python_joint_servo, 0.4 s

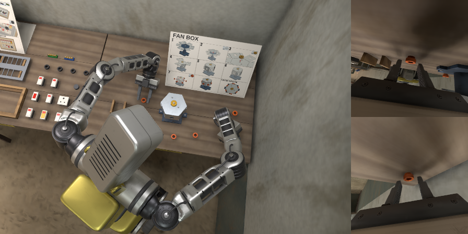R joints 88 20 -126 65 -98 88 -32, 507 -293 28, -11 -62 -78, 98 -18 0, 42. L joints 79 24 -119 45 -43 100 33, 417 210 27, -71 -26 -65, 35 -94 0, 42. Torso joints 437. Base. Camera 54 -214 1353, 28 17 -95, 61 -79 4
right.servo_j([1.529, 0.344, -2.201, 1.128, -1.707, 1.544, -0.551])
right.gripper.move(0.042)
left.servo_j([1.373, 0.414, -2.085, 0.778, -0.751, 1.742, 0.579])
left.gripper.move(0.042)
torso.move(0.437)
base.move(0.000, 0.000, 0.000)

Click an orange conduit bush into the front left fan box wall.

right.servo_j([1.516, 0.329, -2.208, 1.111, -1.714, 1.546, -0.545])
left.servo_j([1.359, 0.400, -2.085, 0.748, -0.750, 1.754, 0.565])
